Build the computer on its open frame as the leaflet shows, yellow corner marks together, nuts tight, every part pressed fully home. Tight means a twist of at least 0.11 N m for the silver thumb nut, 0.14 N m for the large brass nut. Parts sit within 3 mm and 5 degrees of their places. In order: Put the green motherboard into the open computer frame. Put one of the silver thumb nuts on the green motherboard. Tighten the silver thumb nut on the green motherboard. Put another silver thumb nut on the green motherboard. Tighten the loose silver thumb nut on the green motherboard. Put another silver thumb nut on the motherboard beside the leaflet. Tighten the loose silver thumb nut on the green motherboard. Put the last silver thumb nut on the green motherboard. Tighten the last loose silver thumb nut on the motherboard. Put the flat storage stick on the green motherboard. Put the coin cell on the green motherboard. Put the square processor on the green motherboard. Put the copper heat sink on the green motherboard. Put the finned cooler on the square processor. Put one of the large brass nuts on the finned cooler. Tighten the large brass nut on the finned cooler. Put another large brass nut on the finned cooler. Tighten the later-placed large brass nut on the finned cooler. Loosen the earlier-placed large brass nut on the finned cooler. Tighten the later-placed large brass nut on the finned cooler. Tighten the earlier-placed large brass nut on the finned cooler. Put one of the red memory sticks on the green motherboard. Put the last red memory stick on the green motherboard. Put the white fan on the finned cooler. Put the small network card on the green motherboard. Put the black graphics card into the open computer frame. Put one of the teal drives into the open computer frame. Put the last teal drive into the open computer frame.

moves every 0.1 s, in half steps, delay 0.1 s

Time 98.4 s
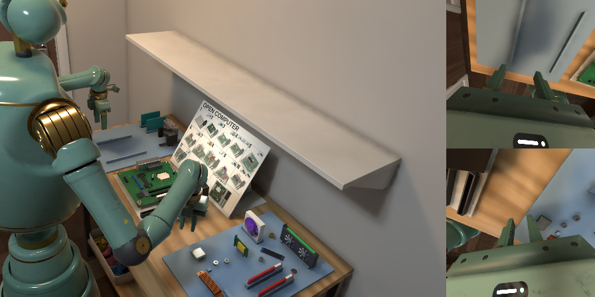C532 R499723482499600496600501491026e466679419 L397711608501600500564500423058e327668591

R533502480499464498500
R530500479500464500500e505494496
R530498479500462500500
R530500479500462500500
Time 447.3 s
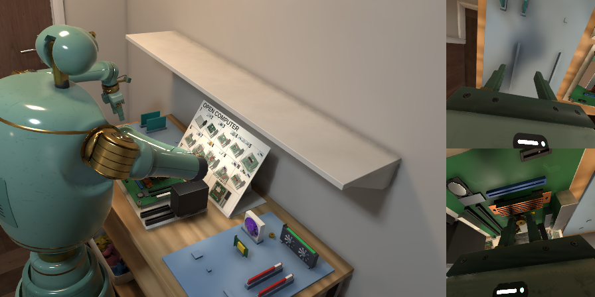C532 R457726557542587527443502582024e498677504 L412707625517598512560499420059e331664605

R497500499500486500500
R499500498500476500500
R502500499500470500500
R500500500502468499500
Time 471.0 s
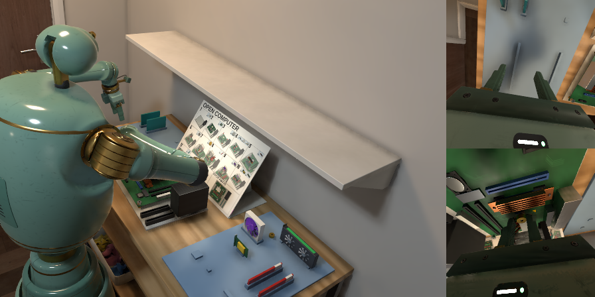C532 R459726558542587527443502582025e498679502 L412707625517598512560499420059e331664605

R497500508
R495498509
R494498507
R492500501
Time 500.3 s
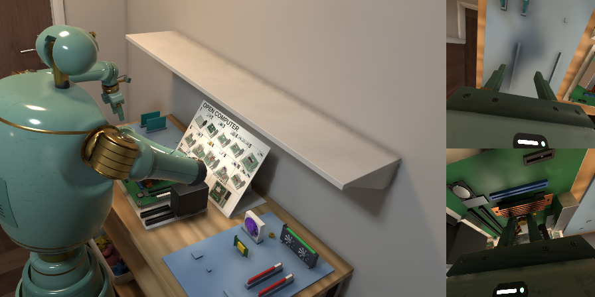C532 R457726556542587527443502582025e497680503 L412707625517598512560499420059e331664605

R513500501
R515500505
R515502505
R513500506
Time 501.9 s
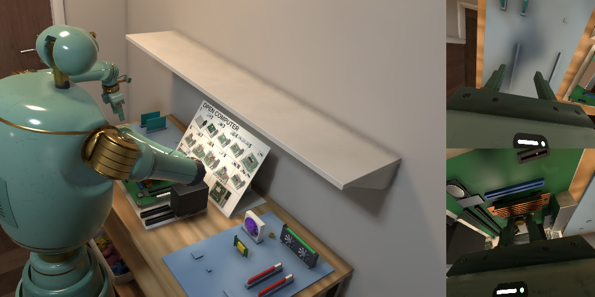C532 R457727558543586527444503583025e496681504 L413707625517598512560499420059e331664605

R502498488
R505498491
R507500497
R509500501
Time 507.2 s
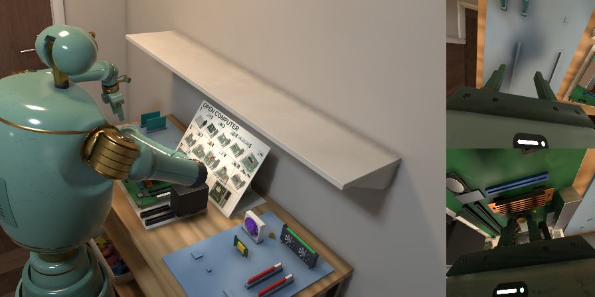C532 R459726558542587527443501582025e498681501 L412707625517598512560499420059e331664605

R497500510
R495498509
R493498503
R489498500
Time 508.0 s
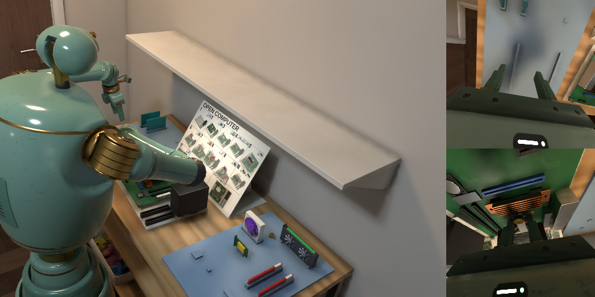C532 R458727558543586527444502583026e496681503 L413707625517598512560500420059e331664605

R493498492
R498498490
R504498488
R506498489
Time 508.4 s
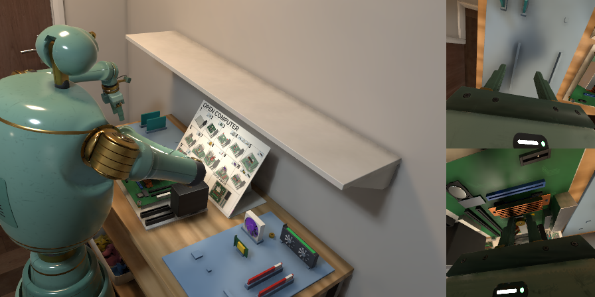C532 R457727557542587527443502582024e496681503 L412707625517598512560499420059e331664605

R507498497
R511500500
R513500501
R517502504
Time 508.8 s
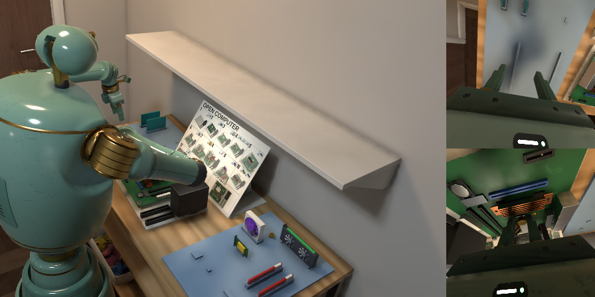C532 R457726556542587528443501582025e497681502 L412707625517598512560499420059e331664605

R515502505
R513502506
R507500508
R501500508
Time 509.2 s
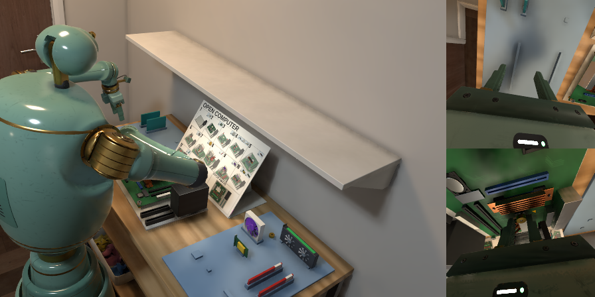C532 R459726558541587527443501582025e498681501 L412707625517598512560499420059e331664605

R495500509
R495500509
R493498503
R491498499
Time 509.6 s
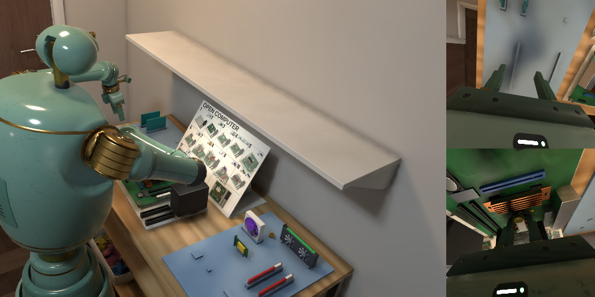C532 R459727559542587527444502582025e497680503 L413707625517598512560499420059e331664605

R486498497
R483498494
R483498494
R485498495
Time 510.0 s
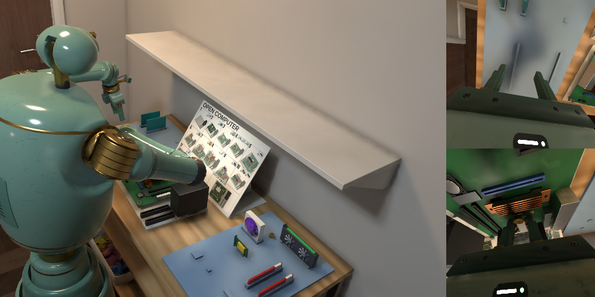C532 R458727558543586527444503583025e496680503 L413707625517598512560500420059e331664605

R490498491
R498498490
R503498490
R507500491e506506487
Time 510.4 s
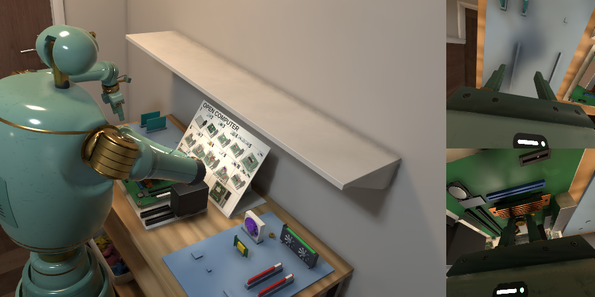C532 R457727557542586527443502582024e496680503 L412707625517598512560499420059e331664605

R507500497
R509500501
R513500501
R517500504
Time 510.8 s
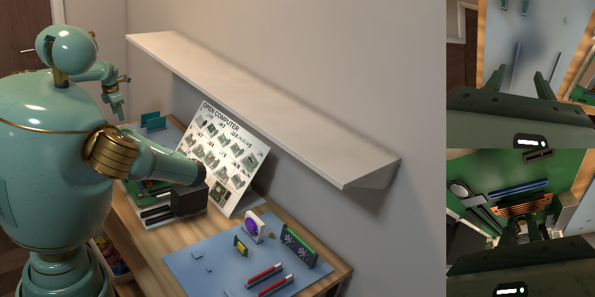C532 R457726556542587527443501582025e497681502 L412707625517598512560499420059e331664605

R514500503
R510500504
R505500507
R499500509
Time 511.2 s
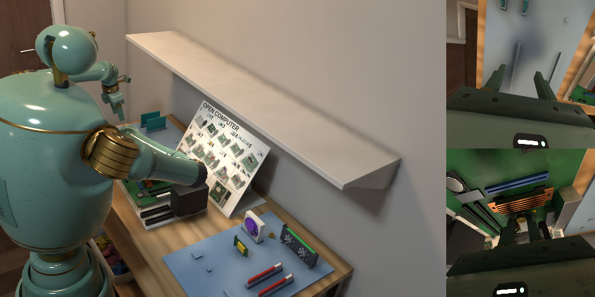C532 R459726558542587527443501582025e498681501 L412707625517598512560499420059e331664605

R495500509
R492500507
R492500501
R488500498
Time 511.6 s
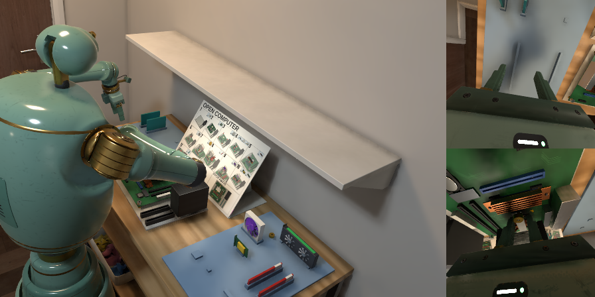C532 R459727559542587527444502583026e497681502 L413707625517598512560500420059e331664605

R486500497
R483498496
R483498494
R484498493
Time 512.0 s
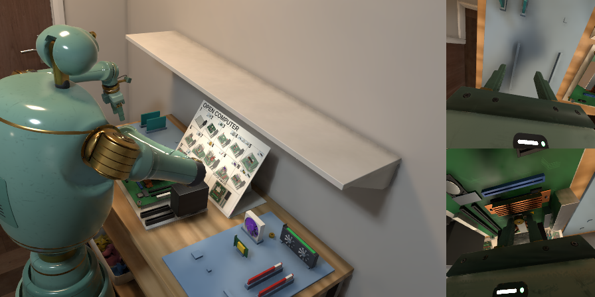C532 R458727558543586527444502583026e496681503 L413707625517598512560500420059e331664605

R493498492
R498498490
R503498490
R504498490
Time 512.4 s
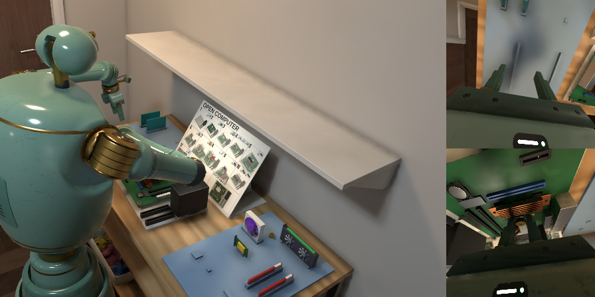C532 R457727557542586527443502582024e496681503 L412707625517598512560499420059e331664605

R507500495
R509500501
R514500503
R515500505
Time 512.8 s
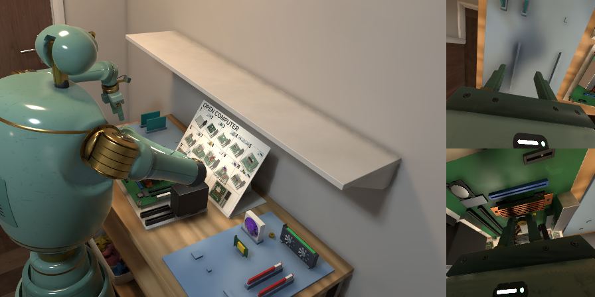C532 R457727556542587527443501582025e497681502 L412707625517598512560499420059e331664605

R514500503
R510500503
R506500504
R501500504
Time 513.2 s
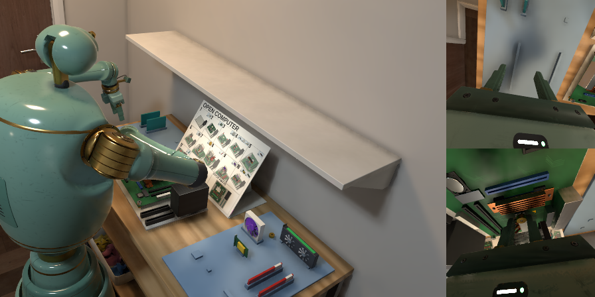C532 R459726558542587527443501582025e498680501 L412707625517598512560499420059e331664605

R496500501
R492500497
R491500493
R491500493
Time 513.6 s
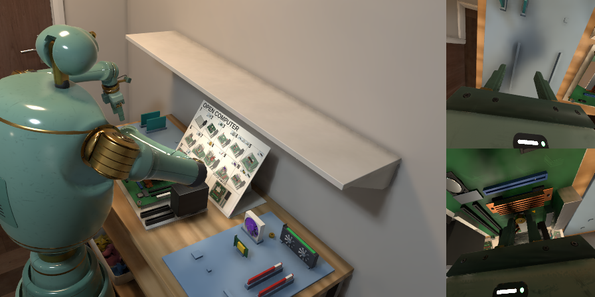C532 R459727558542587527444502583024e497680502 L413707625517598512560499420059e331664605

hold
hold
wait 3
R498498501
R498496501
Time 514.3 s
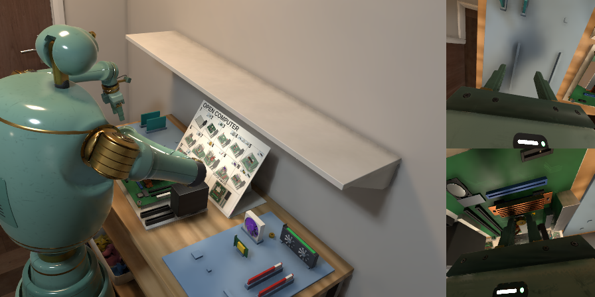C532 R458727557542587527443502582024e497680502 L412707625517598512560499420059e331664605

R500496500500492500500
R500496500500484500500e505510485
R500498500500478500500
R499500498500470500500
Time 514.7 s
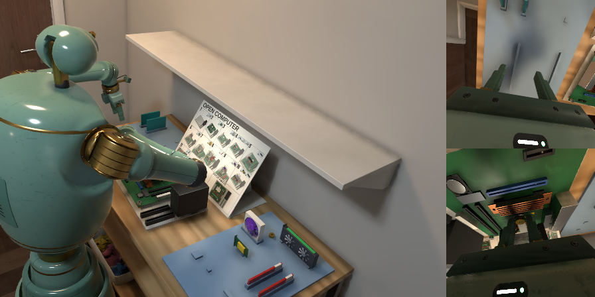C532 R457726557541587529439502579024e497681501 L412707625517598512560499420059e331664605

R500498500500466500500
R500498500500468500500
R499500498502468499500
R499500498502468499500
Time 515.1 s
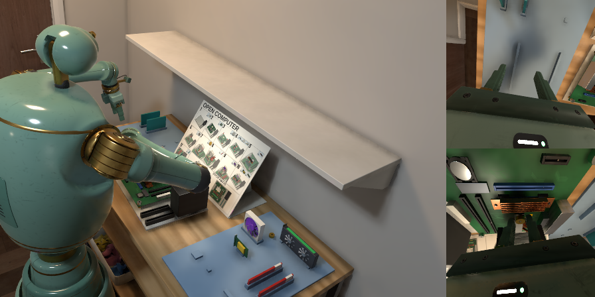C532 R457726557533587538422502562024e501682496 L412707625517598512560499420059e331664605

R500500500500474500500
R500500500500482500500
R499498498501490502500
R499498498
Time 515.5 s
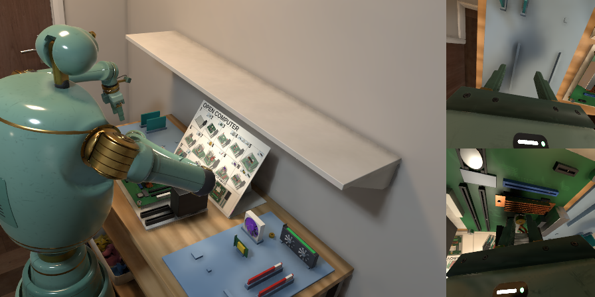C532 R457726557525586544411502546024e504681493 L412707625517598512560499420059e331664605

hold
R500500500500500500476
R500500500
hold
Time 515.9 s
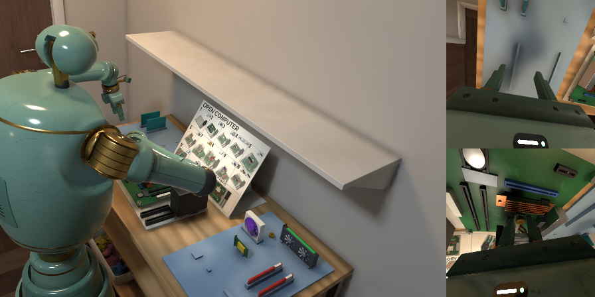C532 R457726557524586544410502544018e505680492 L412707625517598512560499420059e331664605

hold
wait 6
R500500500500508500500
R500500500500518500500
R500500500500528500500
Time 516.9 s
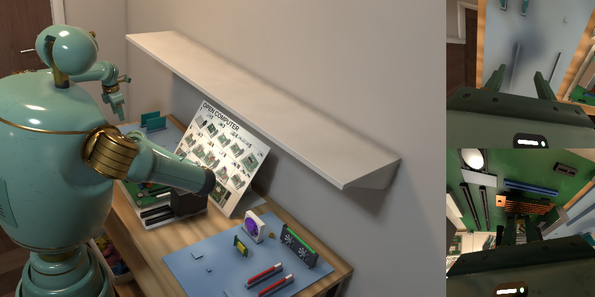C532 R457726557526586543412502548018e505681492 L412707625517598512560499420059e331664605

R499498498500534500500
R498498501500538500500
R500496500501538502500
R498496501501538502500
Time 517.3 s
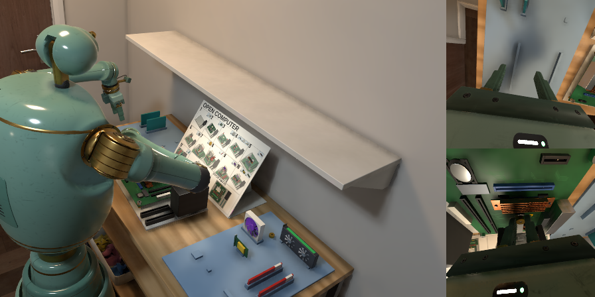C532 R457726557536587535428503569018e500682497 L412707625517598512560499420059e331664605

R498494501502540499500
R498494501502540499500
R498494501503538501500e490472534
R501494502503538501500e494458539
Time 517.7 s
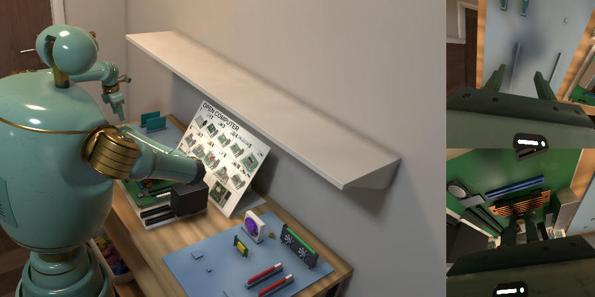C532 R458726557544587523450503587018e496680504 L413707625517598512560499420059e331664605

R501494502502540499500
R498496501502538499500
R498496501502536499500
R499496503500532500500
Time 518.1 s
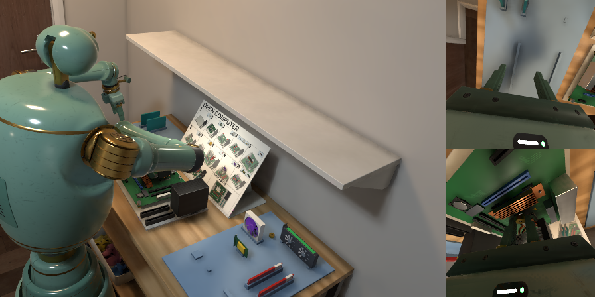C532 R458726557549587510477502597019e494673511 L413707625517598512560499420059e331664605

R499496503500522500500
R499496503502512499500
hold
hold
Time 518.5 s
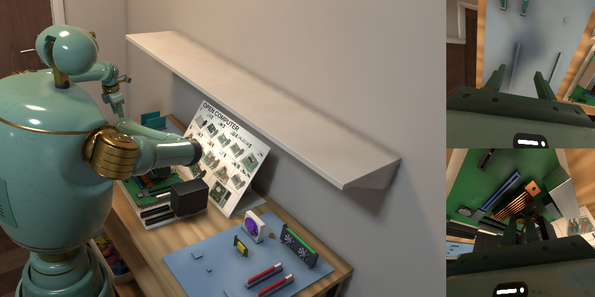C532 R458726557550587503491502600019e492669514 L413707625517598512560499420059e331664605

R498496501502500499514
R498496501502500499505
hold
R498498501
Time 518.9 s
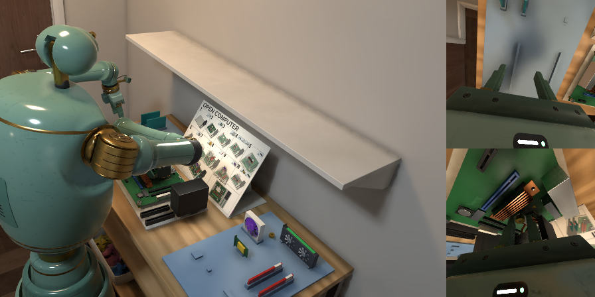C532 R458726558550586503491502600024e492669515 L412707625517598512560499420059e331664605

hold
hold
R499500498500498500500
R499500498500490500500
R499500498500482500500
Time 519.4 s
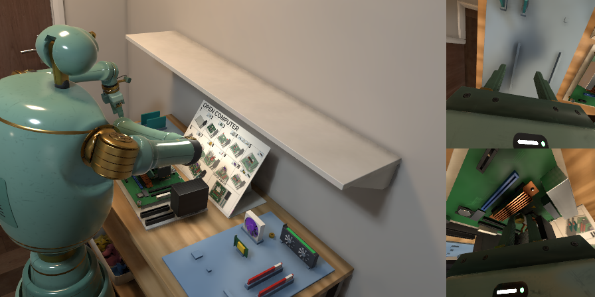C532 R458726558550586503490502600024e492669515 L412707625517598512560499420059e331664605

R499500498500474500500
R500500500500466500500e513530473
R502502499500464500500
R501502497500464500500
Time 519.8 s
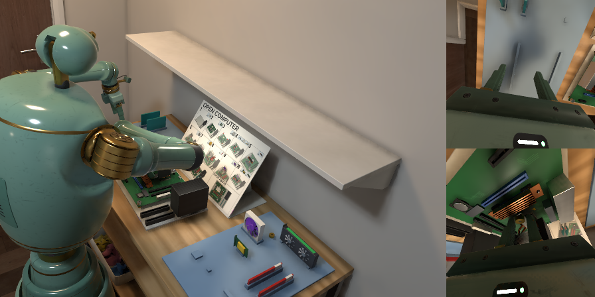C532 R457726558548587513471502596024e494673511 L412707625517598512560499420059e331664605

R499500498500462500500
R500500500500462500500
R500500500502462499500
R502500499502462499500
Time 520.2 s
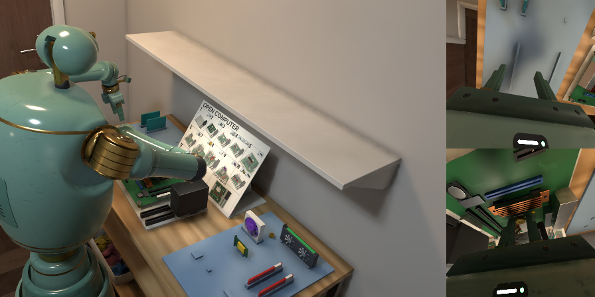C532 R457726557543587526445502584024e497678504 L412707625517598512560499420059e331664605

R502500499500464500500
R500500500500462500500
R500500500500462500500
R500500500500464500500
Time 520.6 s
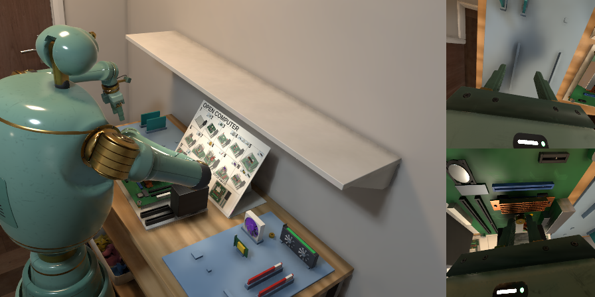C532 R457726557534587537424502565024e501680498 L412707625517598512560499420059e331664605

R500498500500470500500
R499498498500478500500
hold
hold
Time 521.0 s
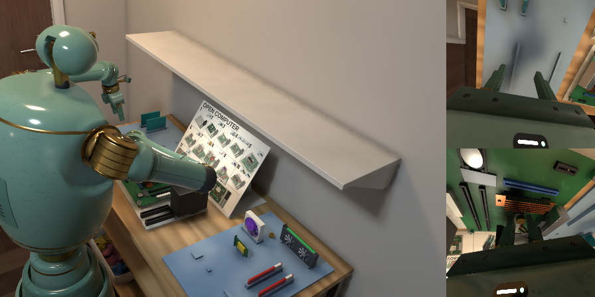C532 R457726557525587544411502546024e505679494 L412707625517598512560499420059e331664605

R500500500
R500500500500500500476
hold
hold
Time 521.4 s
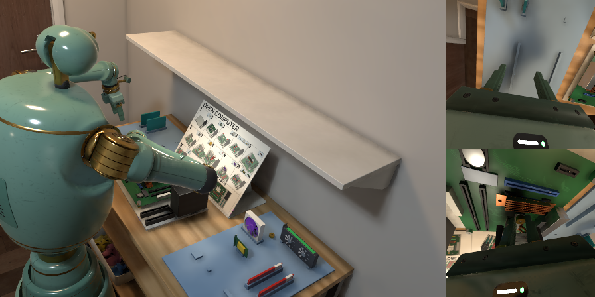C532 R457726557524587544411502545019e506679493 L412707625517598512560499420059e331664605

hold
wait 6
R499498498500506500500
R499498498501514502500
R499498498501522502500
